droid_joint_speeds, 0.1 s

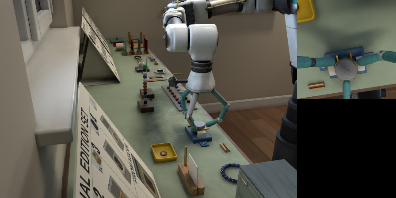R joints 88 5 -92 89 -100 88 27, 441 152 763, 0 0 -100, -54 -84 0, 46, tips 0 -30 168, 26 14 167, -25 15 167. Torso joints 255. Camera 637 915 1213, -5 -92 -40, -100 7 -2

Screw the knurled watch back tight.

[0.07, -0.01, -0.08, -0.02, 0.07, -0.06, -1.89, 0.73, 0.000, 0.000, 0.000, 0.000, 0.000, 0.000, 0.000, 0.000, 0.000, 0.000]
